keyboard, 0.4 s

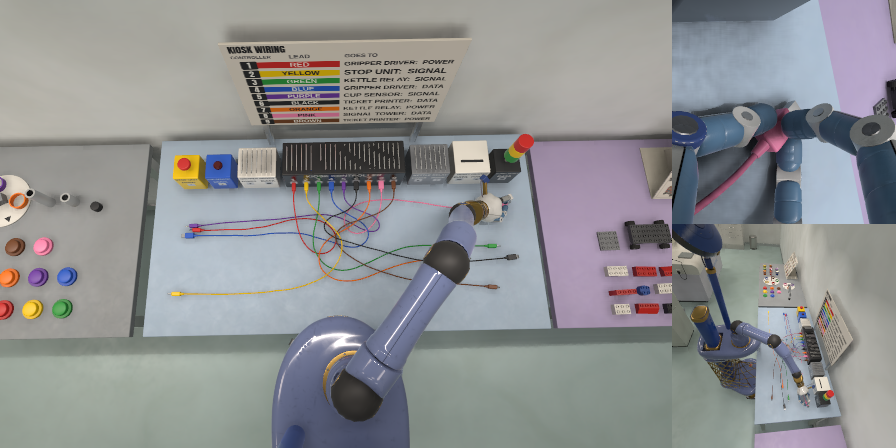R 538 1248 404, 73 59 34, 63 -40 -66, 8, tips 0 -14 143, 6 4 140, -11 11 144. Base. Camera 1264, 0 97 26, 100 0 0

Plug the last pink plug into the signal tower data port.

> r5 x8 index 1 0 1 middle -1 -2 0
